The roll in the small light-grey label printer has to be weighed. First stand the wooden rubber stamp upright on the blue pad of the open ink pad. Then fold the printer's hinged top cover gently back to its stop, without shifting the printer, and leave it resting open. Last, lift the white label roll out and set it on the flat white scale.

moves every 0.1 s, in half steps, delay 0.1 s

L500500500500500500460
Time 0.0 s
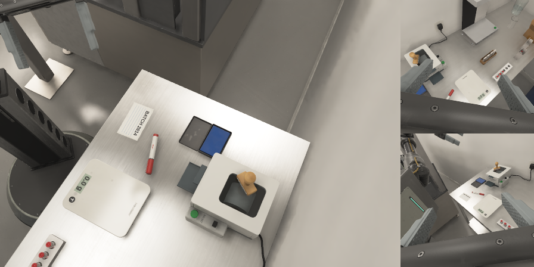C566 R333601265581535548550504413110e232622237 L443605327527563427404510474110e440586433

L512510496501494502460e491490501
L532526490502488503460e487480499
L555542481502478506468e501476484
L573556475503472508500
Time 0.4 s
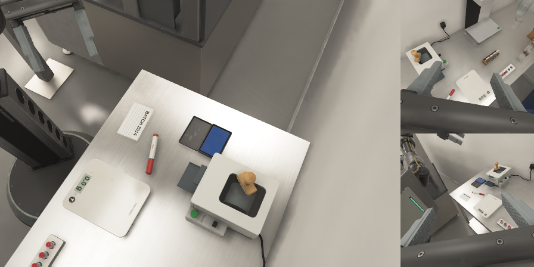C566 R333601265581535548550504413110e232622237 L449610326530565430406508467070e439583432

L585566471504468509500
L593572468504464509500
L594574470504462509500
L594574470504462509500
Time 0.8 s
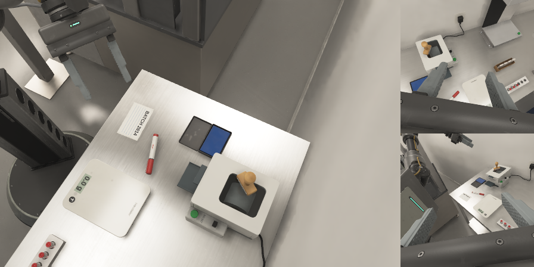C566 R333601265581535548549504413110e232622237 L466623320541569440415503447065e448581421

L592574471504462509500
L591574469504462509500
L591574469504462509500
L594574470504462509500
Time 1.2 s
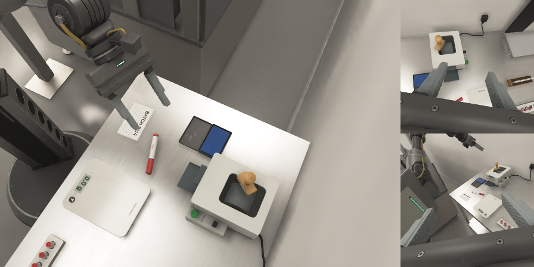C566 R333601265581535548549504413110e232622237 L483637314549574453431500428065e457580406

L594576470504462509500
L590574471504462509500
L588574472504462509500
L585572474504462509500
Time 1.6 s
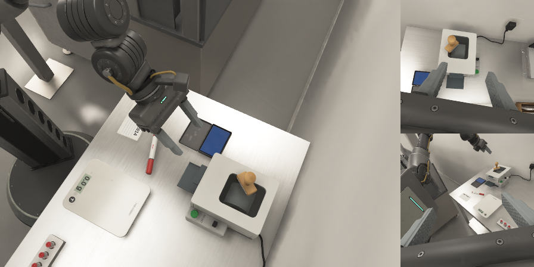C566 R333601265581535547549504413110e232622237 L501652309553579469451499413065e463581389

L580570475503462510500
L574568479503462510500
L566566482504464509500
L558562485504466509500
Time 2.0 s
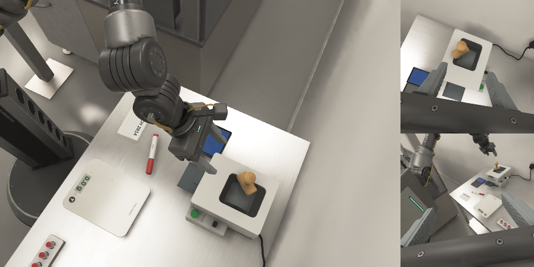C566 R333601265581535548549504413110e232622237 L516665305553583485475499403065e466583370

L548554488503468508500
L539546492502472506500
L525530494501482504500
hold
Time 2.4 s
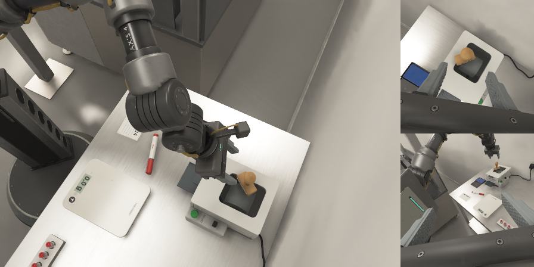C566 R333601265581535548549504413110e232622237 L524675303551586496493500400065e467587356

L503502500
hold
hold
L512518499
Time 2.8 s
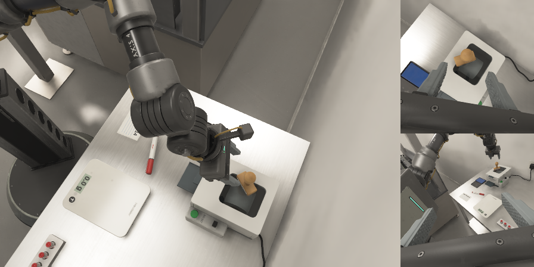C566 R333601265581535548550504413110e232622237 L524675303551586496493500400065e467587355

L523538498
L533558498
L539564497
L540568498
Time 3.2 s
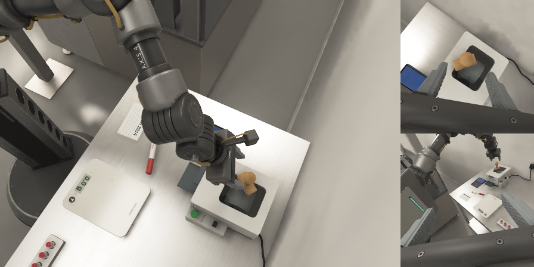C566 R333601265581535548550504413110e232622237 L530684303551586497493500400065e468593351

L538562498
L530554498
L525542497
L519532499
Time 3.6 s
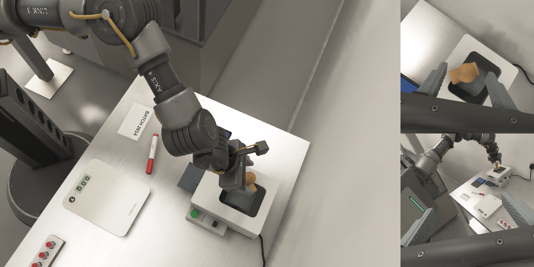C566 R333601265581535548550504413110e232622237 L536695302551586497493500400065e470602346

L513522498
hold
hold
L500498500
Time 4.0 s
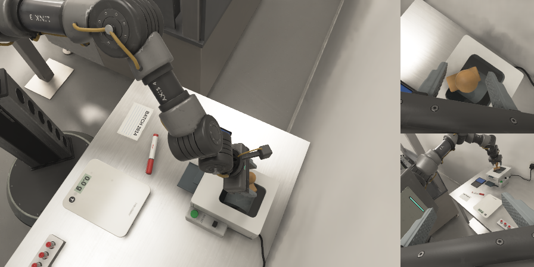C566 R333601265581535548550504413110e232622237 L538698302551586496493500400065e470604345

hold
hold
L498500501500500500460
L498500501500500500460
L500500500500500500460
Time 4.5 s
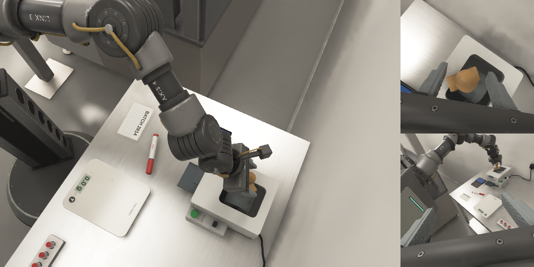C566 R333601265581535548550504413110e232622237 L538698302551586496493500400054e470604345

L500500500500500500469
hold
hold
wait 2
L500492503500500500490
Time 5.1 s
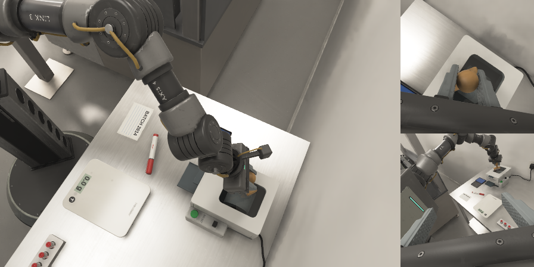C566 R333601265581535548550504413110e232622237 L538698302551586496493500400030e470604345

L497482507500502500500
L493472517500506500500
L484468533500514500500
L477472553500522500500
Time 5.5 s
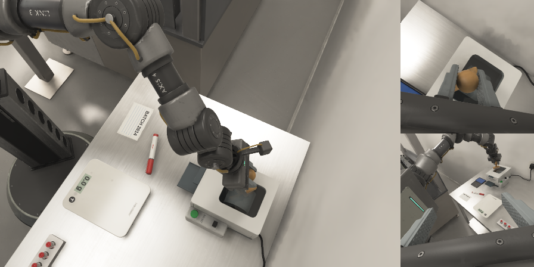C566 R333601265581535548550504413110e232622237 L537694305551586494489500401030e471600351

L468480572500530500500
L465490582500534500500
L462498578501534502500e500504635
L463500573501534502500e488484607
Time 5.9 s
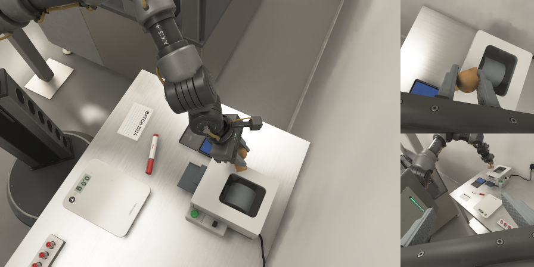C566 R333601265581535548550504413110e232622237 L530691320548586484468500405030e472599377

L462500574500534500500e476458583
L461498577500534500500
L460506578500536500500
L463520573501538502500
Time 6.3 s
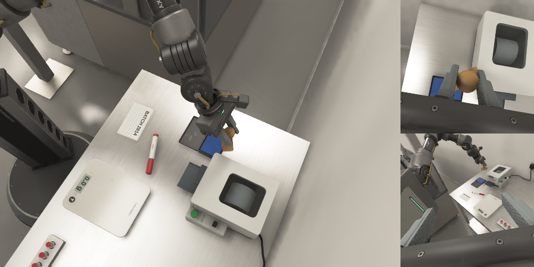C566 R333601265581534548550504413110e232622237 L523691333543586473447500415030e467591392

L471542560501540502500
L482562540500540500500
L490576520500540500500
L493580505500538500500
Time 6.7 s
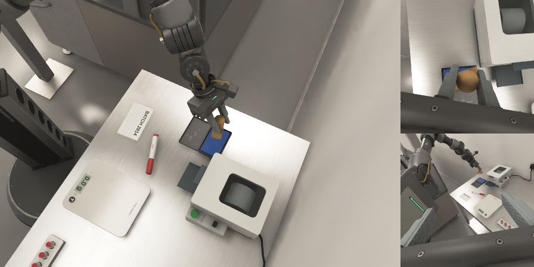C566 R333601265581535548550504413110e232622237 L518702342535586462426500432030e466594398

R499500498 L494572499500534500500
L496556498500528500500
L497534500500518500500
L497514500500508500500
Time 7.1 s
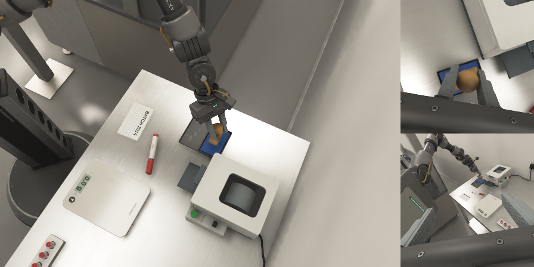C566 R333601265581535548550504413110e232622237 L518713342526586457415500448030e469604398

L498502501
hold
hold
L500514500
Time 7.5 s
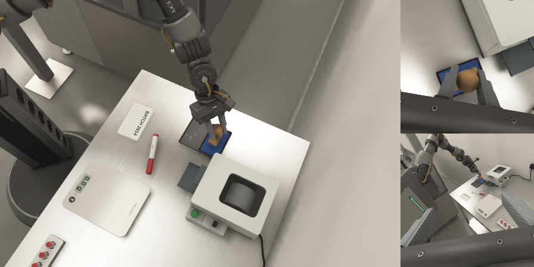C566 R333601265581535548550504413110e232622237 L517714342526586456414500449030e469604398

L500528500
L500538500
L502536499
L500530500
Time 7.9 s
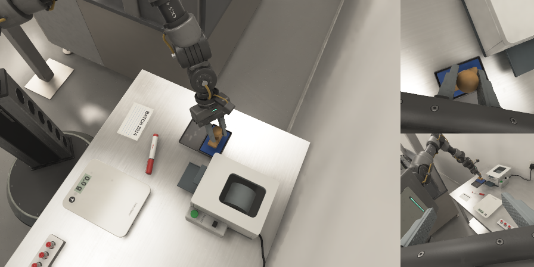C566 R333601265581535548550504413110e232622237 L518720342526586456414500449030e470610398

L498520501
hold
hold
hold
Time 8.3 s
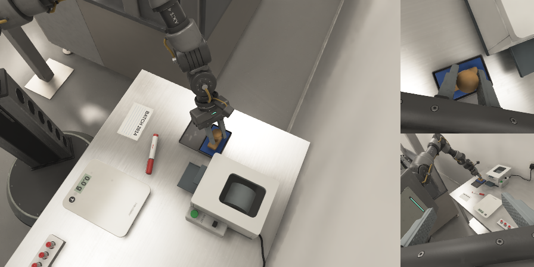C566 R333601265581535548550504413110e232622237 L518722342526586456414500448030e471612398

hold
L500502500500500500526
hold
hold
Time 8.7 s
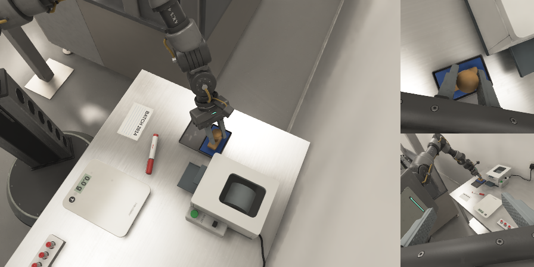C566 R333601265581535548550504413110e232622237 L517723342526586456414500448035e471612398

hold
hold
L500498500
L498494501
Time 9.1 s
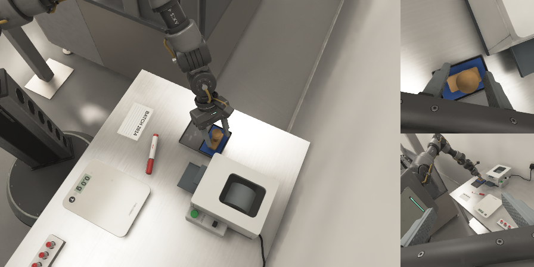C566 R333601265581535548550504413110e232622237 L518723342526586456414500448056e471612398

L495478506
L490460514
L486440522
L480430524
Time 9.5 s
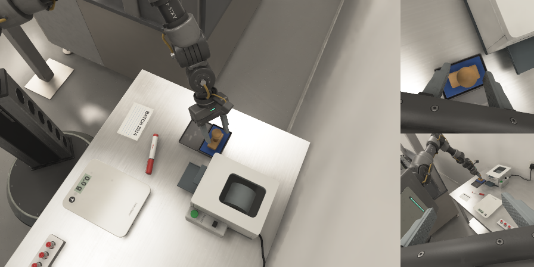C566 R333601265581535548550504413110e232622237 L516716344526586456414500448056e469605398

L474428511498494497500
L467434494495488496500
L460446467493480493500
L456460445490474490500
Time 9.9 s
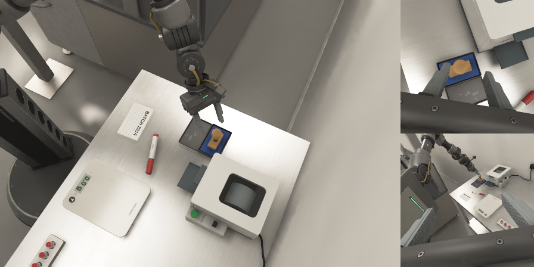C566 R333601265581535548550504413110e232622237 L510703344532584456418501442056e465592399

L452478429489470488500
L453492423488466486500
L454510425488464486500
L456522428485464486500
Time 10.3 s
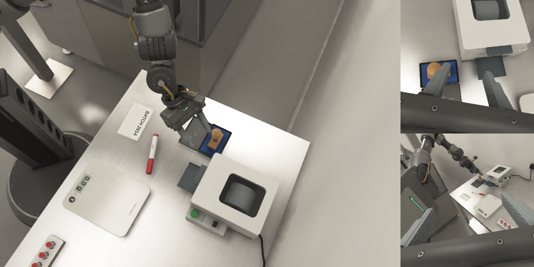C566 R333601265581535548550504413110e232622237 L501701329549577459433503426056e467596397

L459532436486466488500
L464534442488468486500
L471530452489472488500
L475522461493478490500
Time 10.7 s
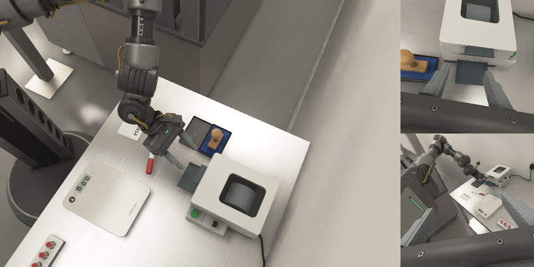C566 R333601265581535548550504413110e232622237 L494707318563569465451500413056e472623395

L485512476495486493500
hold
hold
hold
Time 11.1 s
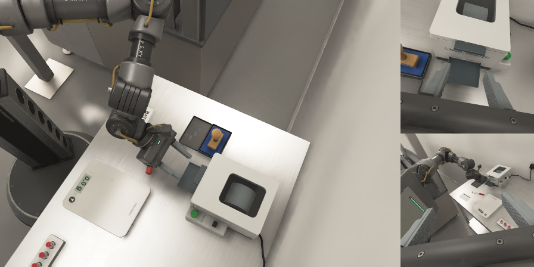C566 R333601265581535548550504413110e232622237 L492709315567567467456500410056e472637393

hold
L509512496500500500460
L522524489500500500460
L533534484500500500460
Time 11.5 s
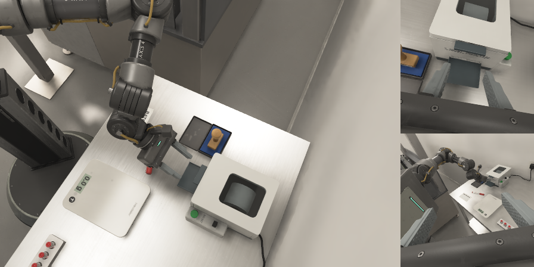C566 R333601265581535548550504413110e232622237 L494711314567567467456500410056e472638393

L536532482
L533524484500502500471
L525512487
L516494491
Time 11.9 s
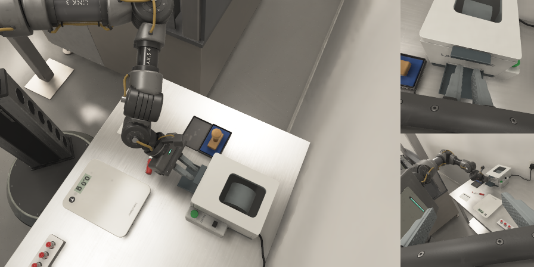C566 R333601265581535548550504413110e232622237 L500716311567567467456500410012e471641393

L510478493
L507462495501500502500
L503450498
L507436495500498503500
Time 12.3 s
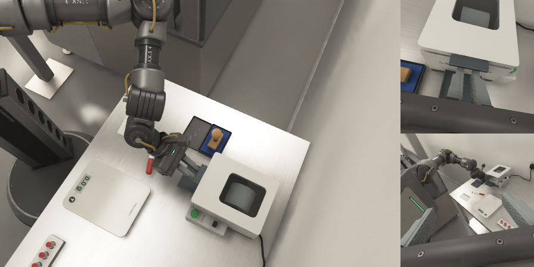C566 R333601265581535548550504413110e232622237 L502710310566568468456500410012e472639393

L511428495501498504500
L517420490502500503500
L524414488502500503500
L531414485502500503500
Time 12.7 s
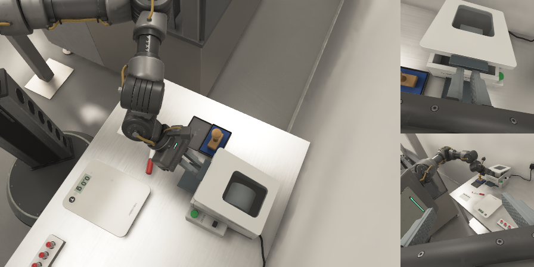C566 R333601265581535548550504413110e232622237 L504695309564570468456500410012e473635391

L537418483503500505500
L544422479503500505500e506506471
L550424474e505500459
L554432472502500503500e507488458
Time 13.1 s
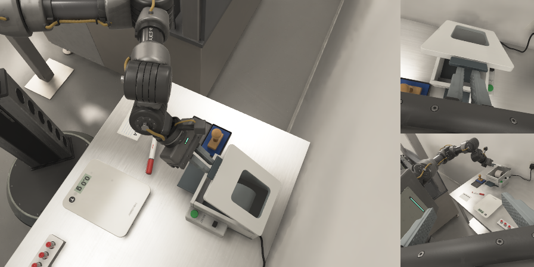C566 R333601265581535548550504413110e232622237 L512680305562572470456500410012e474635386

L555438471501500504500e506480457
L557442469502500506500e508472460
L564446469e504470450
L569450466502500503500e505476445
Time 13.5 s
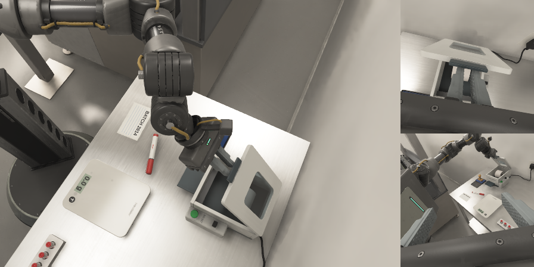C566 R333601265581535548550504413110e232622237 L524669299559575471456500410012e475631377

L572458463502500503500e503476439
L571464462502500503500e500474434
L574470462501498502500
L569480466501498502500
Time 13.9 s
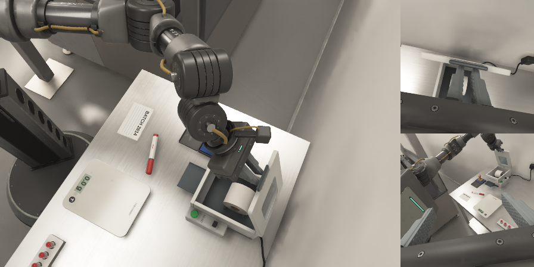C566 R333601265581535548549504413110e232622237 L538662293557577472456500410012e476626365

L564486466501500502500
L557492469501500502500
L550496474
L539498479
